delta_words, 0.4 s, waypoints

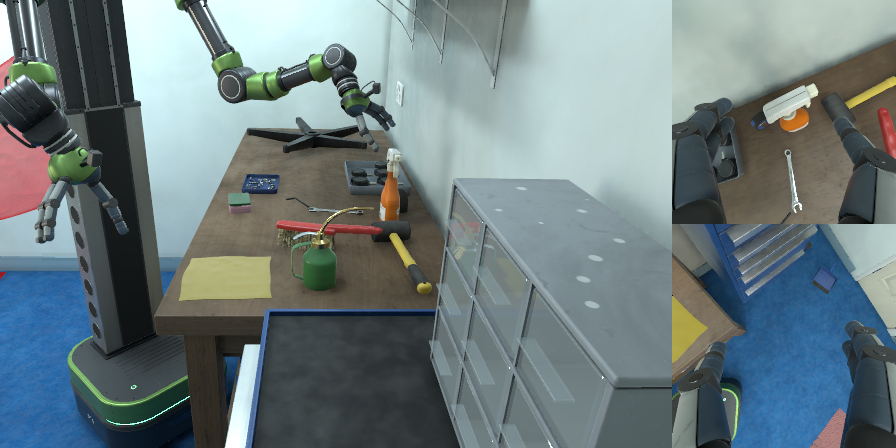R -439 389 834, 22 88 -42, -53 -26 -81, 126, tips 0 -75 146, 12 74 147, -12 74 147. L 138 335 1396, 66 75 -2, -34 28 -90, 112, tips 0 65 145, 12 -64 146, -12 -64 147. Camera 1481, 1 40 92, 100 -3 0

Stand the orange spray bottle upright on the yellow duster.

R right 0 L right 9 away 27 tipnear 3 cw 19 tipleft 2 close 1t500500500i500499500m500499500
